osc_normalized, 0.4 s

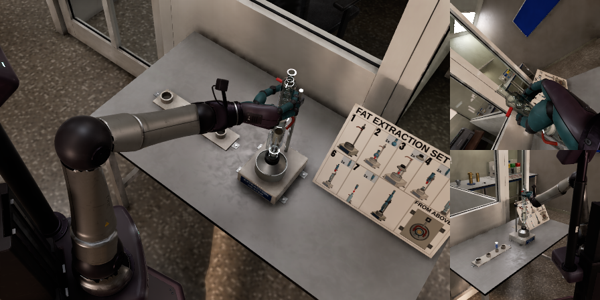R 598 231 420, 82 56 -12, 56 -83 2, 31, tips 16 26 123, 24 72 125, 6 72 124, -10 42 56, -22 42 51. Camera 186 -461 1313, 20 53 -83, 95 -30 3

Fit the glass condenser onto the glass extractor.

[0.002, 0.004, -0.030, 0.000, 0.000, 0.000, 0.66, 0.000, 0.000, 0.000, 0.000, 0.000, 0.000, 0.000, 0.000, 0.000, 0.000, 0.000, 0.000, 0.000, 0.000, 0.000]
